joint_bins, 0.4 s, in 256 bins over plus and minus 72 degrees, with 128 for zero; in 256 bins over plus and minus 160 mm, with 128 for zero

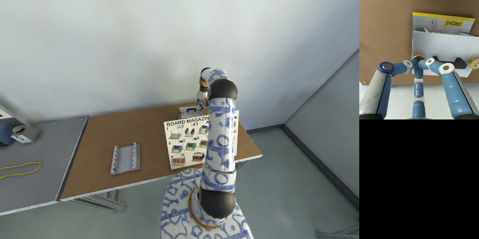R joints 20 46 5 68 -3 66 -73, 612 -173 989, 0 1 -100, 54 84 1, 1, tips 0 -11 144, 6 3 143, -6 3 143. Torso joints 573. Base. Camera 16 132 1595, 64 -16 -75, -24 -97 0

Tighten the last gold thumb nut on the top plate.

124 129 121 129 133 126 156 24 128 125 130 133 131 131 122 131 131 128 128 128 128
